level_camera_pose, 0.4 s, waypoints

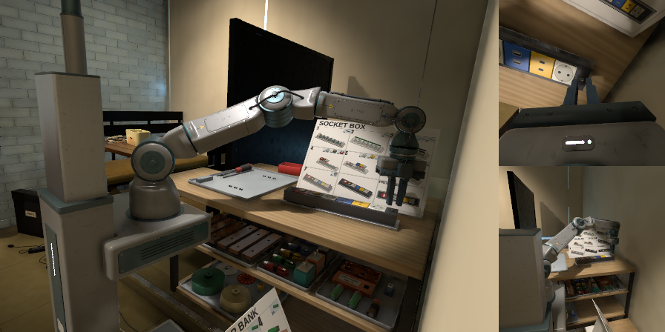R 416 250 750, 0 100 0, 99 0 -13, 15. Base. Camera 323, 1 22 97, 100 -5 0
R604562438500600500599500487015 B500500500

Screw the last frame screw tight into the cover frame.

R603539438500600500599500487015
